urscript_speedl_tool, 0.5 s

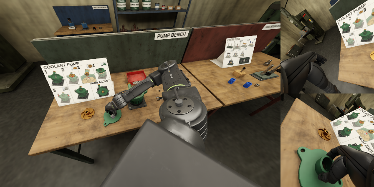R -192 570 334, 1 100 1, -90 1 43, 40, tips 12 13 105, 20 66 105, 5 64 105, -8 36 47, -18 35 43. L -475 293 120, 0 100 0, 83 0 -56, 81, tips 13 10 103, 18 -89 104, 3 -90 105, -11 -90 102, -24 -88 86. Base. Head -56 48. Camera 598, 0 74 67, 100 0 0

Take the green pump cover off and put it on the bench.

speedl(in_tool([0.002, -0.001, 0.009, 0.01, 0.00, 0.01]), a=5) # right
rq_move(175) # right
set_thumb([-0.009, -0.065, 0.032]) # right
set_index([0.005, 0.036, 0.012]) # right
set_middle([0.000, 0.031, 0.014]) # right
set_ring([0.000, 0.000, 0.000]) # right
set_little([0.000, 0.000, 0.000]) # right
speedl(in_tool([0.000, 0.000, 0.000, 0.00, 0.00, 0.00]), a=5) # left
rq_move(0) # left
set_thumb([0.000, 0.000, 0.000]) # left
set_index([0.000, 0.000, 0.000]) # left
set_middle([0.000, 0.000, 0.000]) # left
set_ring([0.000, 0.000, 0.000]) # left
set_little([0.000, 0.000, 0.000]) # left
set_base([0.000, 0.000, 0.000])
set_head([0.00, 0.00])
